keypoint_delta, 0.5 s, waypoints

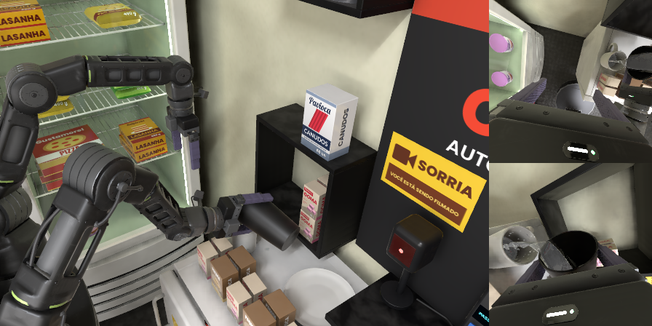R 50 741 809, 83 29 47, 29 -95 6, 100. L -171 630 938, 0 100 0, 54 0 -84, 110. Camera 913, 0 57 82, 100 0 0

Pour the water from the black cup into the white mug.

R498499502506494496498504500 L500500500500500500500500500
